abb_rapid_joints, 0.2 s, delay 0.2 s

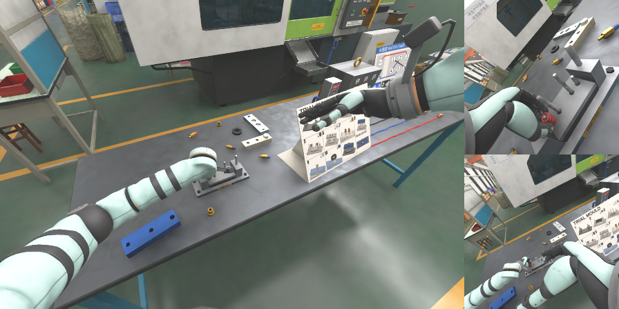R joints 67 74 -31 123 -102 72 -100, 428 -102 417, -18 86 -48, 92 -3 -40, 81, tips 13 -10 103, 18 89 104, 3 89 105. L joints 49 31 -46 88 46 -99 102, 574 151 61, 3 0 -100, -94 -33 -3, 15, tips 12 -25 104, 18 -55 105, 3 -50 105. Torso joints 279. Base. Camera 125 8 612, 72 8 -69, 10 -99 -1
T_ROB_R: MoveAbsJ [67.0,74.0,-31.0,122.7,-101.7,71.8,-100.1], vmax, fine, tool0;
T_ROB_R: g_MoveTo 80.6;
T_ROB_R: Set_thumb [12.6,-10.3,103.3];
T_ROB_R: Set_index [17.8,89.0,104.3];
T_ROB_R: Set_middle [3.4,89.5,105.3];
T_ROB_L: MoveAbsJ [48.7,30.9,-46.5,88.1,46.3,-99.3,102.1], vmax, fine, tool0;
T_ROB_L: g_MoveTo 14.9;
T_ROB_L: Set_thumb [11.5,-24.9,104.0];
T_ROB_L: Set_index [18.0,-54.7,105.0];
T_ROB_L: Set_middle [3.3,-50.2,104.7];
Set_torso [279.4];
Set_base [0.0,0.0,0.0];

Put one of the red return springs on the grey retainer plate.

T_ROB_R: MoveAbsJ [66.9,74.0,-31.0,122.7,-101.7,71.7,-100.1], vmax, fine, tool0;
T_ROB_L: MoveAbsJ [50.8,31.7,-42.4,92.9,52.8,-108.5,103.7], vmax, fine, tool0;
T_ROB_L: g_MoveTo 29.5;
T_ROB_L: Set_thumb [12.0,-19.4,104.0];
T_ROB_L: Set_index [17.9,-59.7,105.0];
T_ROB_L: Set_middle [3.3,-62.5,104.8];
Set_base [-0.1,0.1,0.0];
